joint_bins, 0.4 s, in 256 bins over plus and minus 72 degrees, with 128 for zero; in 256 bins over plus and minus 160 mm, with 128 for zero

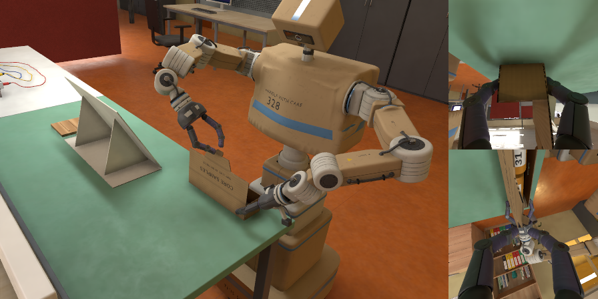R joints 113 0 -112 43 -53 69 -13, 473 16 200, -27 67 -70, -94 -1 35, 15, tips 0 -16 146, 0 16 146. L joints 90 45 -99 95 -41 25 -34, 434 135 31, 0 -72 -69, 100 0 0, 67, tips 0 41 146, 0 -43 147. Torso joints 381. Base. Camera 1089 654 695, -62 -61 -49, -72 69 6

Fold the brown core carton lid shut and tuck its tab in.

128 129 129 129 128 127 128 30 128 128 128 128 128 128 128 128 128 128 128 128 128 107 128 128 128 128 128 128 128 128 128 128
